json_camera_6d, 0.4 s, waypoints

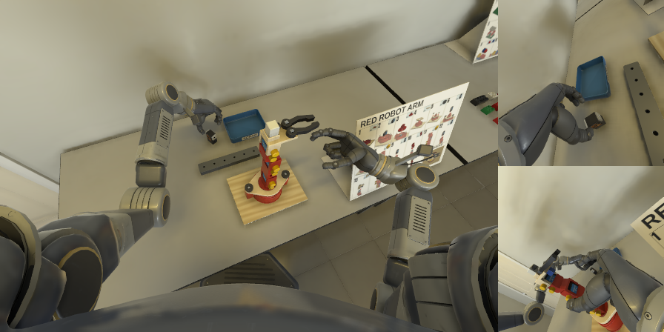R 187 -41 542, -99 14 -9, -17 -86 48, 74, tips 15 2 125, 23 91 126, 7 92 126, -10 40 66, -21 39 60. L -147 -150 794, 0 49 87, -71 61 -35, 55, tips 15 -12 124, 24 -82 125, 6 -83 125, -10 -40 66, -21 -39 59. Base. Head 2 61. Camera 1440, 0 -48 -88
{"right": {"position": [0.187, -0.041, 0.542], "rotation": [0.008, -0.485, -0.874, -0.169, -0.863, 0.477], "gripper": 0.074, "thumb": [0.015, 0.002, 0.125], "index": [0.023, 0.091, 0.126], "middle": [0.007, 0.092, 0.126], "ring": [-0.010, 0.040, 0.066], "little": [-0.021, 0.039, 0.060]}, "left": {"position": [-0.147, -0.150, 0.794], "rotation": [0.708, 0.616, -0.345, -0.706, 0.614, -0.352], "gripper": 0.055, "thumb": [0.015, -0.012, 0.124], "index": [0.024, -0.082, 0.125], "middle": [0.006, -0.083, 0.125], "ring": [-0.010, -0.040, 0.066], "little": [-0.021, -0.039, 0.059]}, "base": [0.000, 0.000, 0.000], "head": [0.034, 1.064]}

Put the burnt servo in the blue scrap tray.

{"right": {"position": [0.188, -0.041, 0.541], "rotation": [0.005, -0.483, -0.876, -0.182, -0.861, 0.474], "gripper": 0.075, "thumb": [0.015, 0.002, 0.125], "index": [0.024, 0.091, 0.126], "middle": [0.007, 0.092, 0.126], "ring": [-0.010, 0.040, 0.066], "little": [-0.021, 0.039, 0.060]}, "left": {"position": [-0.147, -0.148, 0.797], "rotation": [0.710, 0.621, -0.332, -0.704, 0.615, -0.356], "gripper": 0.052, "thumb": [0.015, -0.014, 0.124], "index": [0.024, -0.080, 0.125], "middle": [0.006, -0.080, 0.125], "ring": [-0.010, -0.040, 0.066], "little": [-0.022, -0.038, 0.059]}, "base": [0.000, 0.000, 0.000], "head": [0.034, 1.064]}
